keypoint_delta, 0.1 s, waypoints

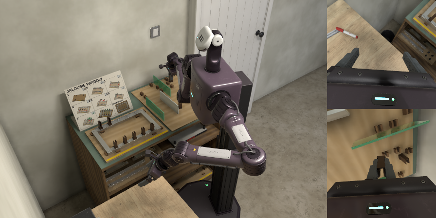R 29 1286 1968, -7 97 25, -40 -26 88, 15. L -112 1160 935, -62 77 17, 27 0 96, 110. Base. Camera 1425, -1 63 78, 100 2 0

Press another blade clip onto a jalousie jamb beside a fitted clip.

R409503443474495504498503481 L500500500500500501500500501 B499500500
